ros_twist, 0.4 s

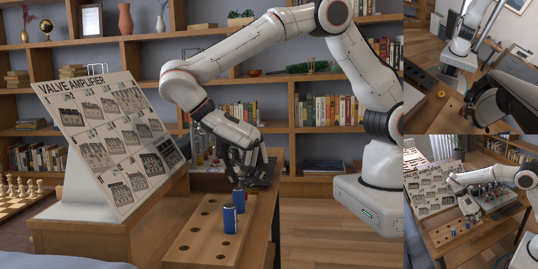R 507 80 865, -4 -13 -99, -95 30 0, 13, tips 22 49 176, 34 82 178, 9 83 178, -14 58 83, -30 58 75. Base. Camera 700 1028 1178, -10 -98 -20, -99 12 -6

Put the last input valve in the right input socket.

twist: {linear: {x: -0.006, y: -0.011, z: 0.160}, angular: {x: 0.00, y: 0.01, z: 0.37}}
gripper: {position: 0.000}
thumb: {thumb_x: 0.000, thumb_y: 0.000, thumb_z: 0.000}
index: {index_x: 0.000, index_y: 0.000, index_z: 0.000}
middle: {middle_x: 0.000, middle_y: 0.000, middle_z: 0.000}
ring: {ring_x: 0.001, ring_y: 0.005, ring_z: -0.005}
little: {little_x: -0.001, little_y: 0.001, little_z: -0.005}
cmd_vel: {linear: {x: 0.000, y: 0.000}, angular: {z: 0.000}}
